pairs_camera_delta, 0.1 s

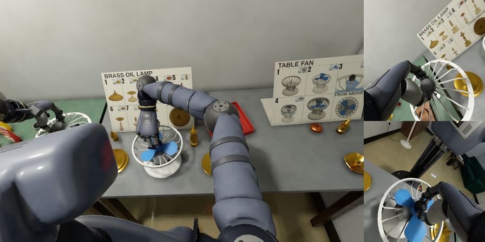R -101 80 807, 8 65 76, -8 76 -64, 24, tips 17 26 124, 25 64 125, 6 65 126, -10 42 56, -22 41 51. L -446 16 736, 9 64 76, -8 76 -64, 32, tips 15 -21 124, 22 -68 126, 6 -68 125, -10 -43 56, -22 -42 51. Camera 820, -8 -64 -76

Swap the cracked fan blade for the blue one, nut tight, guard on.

R: position x=+0 y=+1 z=+1 rotation rx=-0.3 ry=-2.9 rz=-3.4 grip=+10 thumb thumb_x=-1 thumb_y=-6 thumb_z=+0 index index_x=+0 index_y=+7 index_z=+0 middle middle_x=+0 middle_y=+7 middle_z=+0 ring ring_x=+0 ring_y=-1 ring_z=+2 little little_x=+0 little_y=-1 little_z=+2 | L: position x=+0 y=+0 z=+0 grip=-15 thumb thumb_x=+3 thumb_y=-36 thumb_z=-13 index index_x=-2 index_y=+20 index_z=-7 middle middle_x=+0 middle_y=+16 middle_z=-6 ring ring_x=+0 ring_y=+0 ring_z=+1 little little_x=+0 little_y=+0 little_z=+0
